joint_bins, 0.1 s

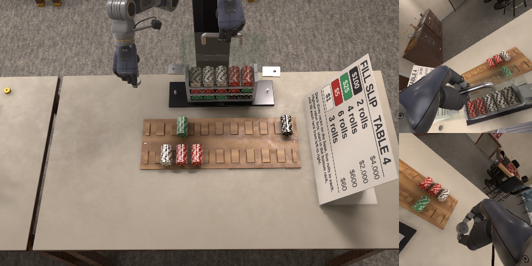R joints 28 -12 -6 134 13 -88 -20, 345 -255 217, 0 0 -100, 100 0 0, 14, tips 15 26 124, 15 65 125, 7 45 63, -10 43 56, -22 42 51. L joints -107 36 47 136 -68 -115 14, 272 29 340, -3 -6 -100, -99 -14 4, 0, tips 15 -44 122, 23 -51 124, 6 -47 121, -10 -43 56, -22 -42 51. Torso joints 755. Base. Camera 1061 -5 1303, -43 -3 -90, -1 100 -3

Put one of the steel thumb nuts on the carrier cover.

128 130 128 129 128 125 129 1 128 128 128 128 128 128 128 128 128 128 128 128 128 128 128 128 129 129 127 127 127 130 0 128 128 128 128 128 128 128 128 128 128 128 128 128 128 128 128 128 128 128
